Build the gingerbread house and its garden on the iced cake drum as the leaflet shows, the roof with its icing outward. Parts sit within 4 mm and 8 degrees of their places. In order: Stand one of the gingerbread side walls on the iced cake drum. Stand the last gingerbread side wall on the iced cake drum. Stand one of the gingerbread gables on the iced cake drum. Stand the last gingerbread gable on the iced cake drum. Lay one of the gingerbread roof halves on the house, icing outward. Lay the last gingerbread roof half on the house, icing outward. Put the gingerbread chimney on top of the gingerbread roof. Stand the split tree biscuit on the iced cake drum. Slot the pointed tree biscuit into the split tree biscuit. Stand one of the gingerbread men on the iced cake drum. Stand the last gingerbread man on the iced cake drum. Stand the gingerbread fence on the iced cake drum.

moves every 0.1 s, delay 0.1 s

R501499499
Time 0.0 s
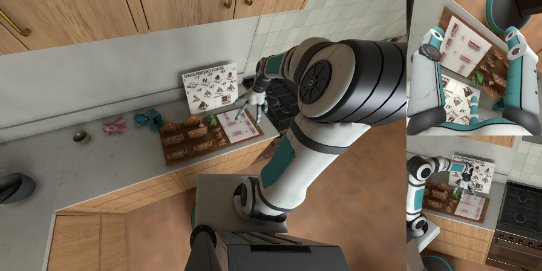C559 R559645377500600500400500500158t500410647i585472647m553573647r447573647l415472647e547533288

B500500505
B500499518
B500498535
B500497550
B499497560
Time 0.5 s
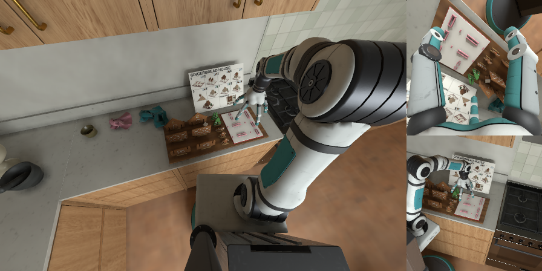C559 R559645377500600500400500500158t500410647i585472647m553573647r447573647l415472647e547533288

B499497566
B500497566
B500497561
B500497551
B500498537
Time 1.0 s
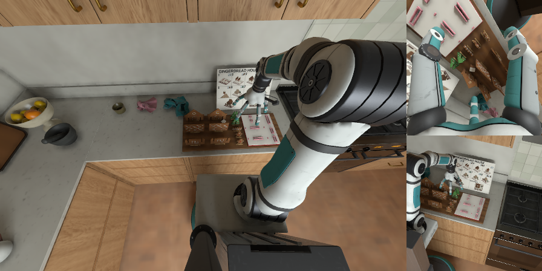C559 R559645377500600500400500501158t500410647i585472647m553573647r447573647l415472647e547533288

B500499520
hold
hold
B500500500
Ri502499499l498499499
Ri510497495l490497495
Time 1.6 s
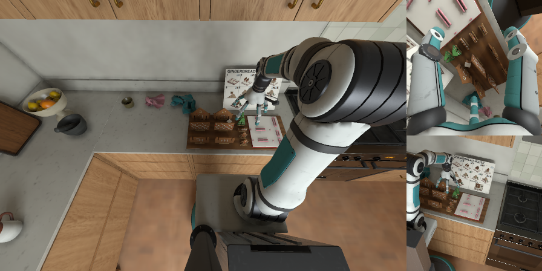C559 R559645377500600500400500500158t500410647i586472647m553573647r447573647l414472647e547533288

Ri519494489l481494489
Ri518494489l482494489
Ri516495489l484495489
Ri512496491l488496491
hold
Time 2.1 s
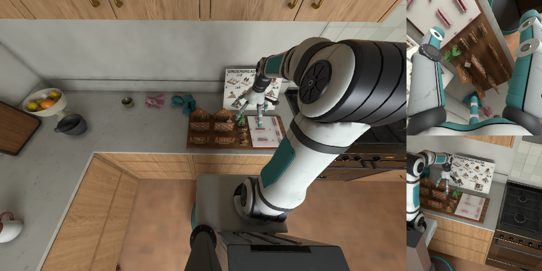C559 R559645377500600500400500500158t500410647i607465634m553573647r447573647l393465634e547533288

hold
R500500498500501500500
R495502495500506500500t500504500m498497500r502497500
R490505492500511500500t500507500m496494500r504494500
R488510492500515500500t500510500m494492500r506492500
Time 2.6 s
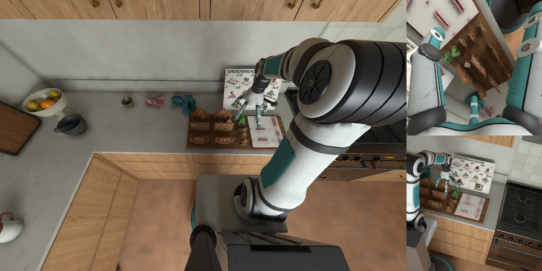C559 R556646375500600500400500509156t500414647i613463629m551569647r449569647l387463629e546533288

R488514492500517500500t500510500m494492500r506492500
R488515493500518500500t500509500m494492500r506492500
R489514493501518500500t500507500m494492500r506492500
R489513492501518500500t500505500m494491500r506491500
R489513492500518500500t500505500m494491500r506491500
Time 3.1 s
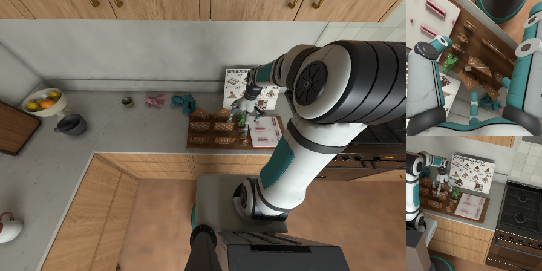C559 R551654372501600500408501538128t500427647i613463629m542558647r458558647l387463629e545533288

R490513493500518501500t500506500m493491500r507491500
R491514493500518501500t500507500m493491500r507491500
R491514493500518500500t500508500m493491500r507491500
R491514494500518500500t500508500m493491500r507491500
R491514494501518500500t500508500m493491500r507491500
